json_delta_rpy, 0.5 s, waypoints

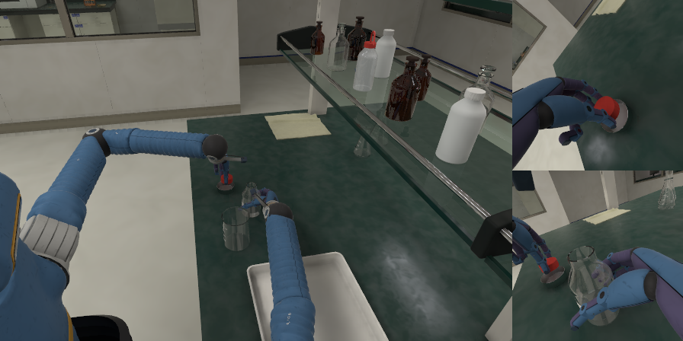R 608 518 53, -58 61 -53, 72 69 0, 72, tips 14 -2 144, 23 82 143, 6 87 143, -11 86 138. L 531 650 69, 0 0 -100, -14 -99 0, 37, tips 24 -39 144, 27 -96 144, 4 -86 142, -9 -23 72. Camera 447 -427 846, 16 81 -56, 98 -20 0

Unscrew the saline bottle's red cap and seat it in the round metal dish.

{"right": {"position": {"x": 0.3, "y": 0.1, "z": -0.1}, "rotation": {"roll": 0.0, "pitch": 0.2, "yaw": 0.0}, "grip": 0.49, "thumb": {"thumb_x": -0.3, "thumb_y": 28.0, "thumb_z": 2.2}, "index": {"index_x": -1.9, "index_y": -21.3, "index_z": -4.2}, "middle": {"middle_x": -0.1, "middle_y": -10.3, "middle_z": -1.6}, "ring": {"ring_x": -0.2, "ring_y": -7.1, "ring_z": -0.2}}, "left": {"position": {"x": -1.6, "y": 1.8, "z": -11.8}, "rotation": {"roll": -0.1, "pitch": -0.4, "yaw": -1.6}, "grip": 0.19, "thumb": {"thumb_x": 0.6, "thumb_y": -20.1, "thumb_z": -3.8}, "index": {"index_x": -3.8, "index_y": 18.8, "index_z": -0.2}, "middle": {"middle_x": 1.8, "middle_y": 9.0, "middle_z": -1.1}, "ring": {"ring_x": -0.2, "ring_y": 0.1, "ring_z": -0.1}}}
